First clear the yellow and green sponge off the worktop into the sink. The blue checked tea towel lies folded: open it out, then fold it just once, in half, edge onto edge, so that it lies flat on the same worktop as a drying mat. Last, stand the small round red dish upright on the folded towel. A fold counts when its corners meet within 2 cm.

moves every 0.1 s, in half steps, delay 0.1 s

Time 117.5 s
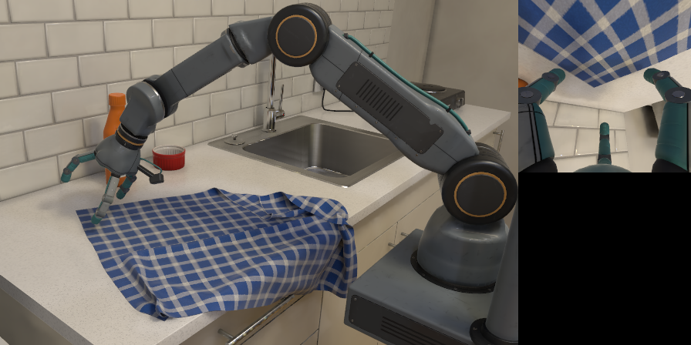C521 R423609493449586508445474420124t500430646i561535647m439535647e523518471

R504528501
R504534501
R502530501
hold
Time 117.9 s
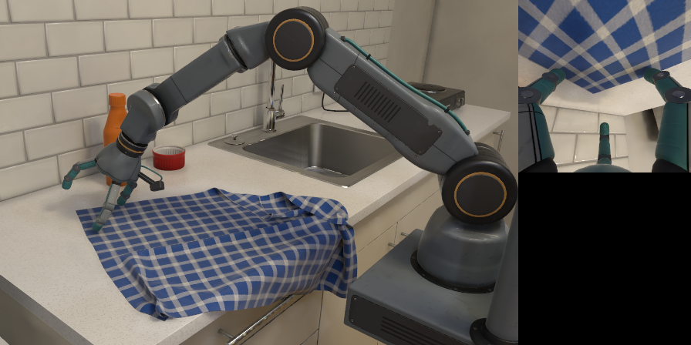C521 R423614493449586508445474420124t500430646i561535647m439535647e522521471

R502508501
hold
R502504499
R502504499
hold
R494504495
R475504487
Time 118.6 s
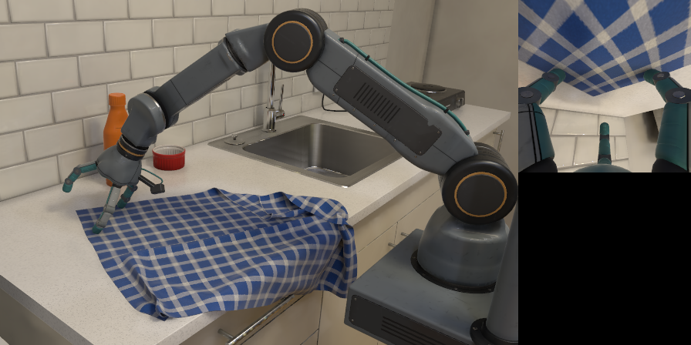C521 R424614493449586507445474420124t500430646i560536647m439535647e522521471

R457502475i502499500
R445502469
R444504467t500501501
R445504469
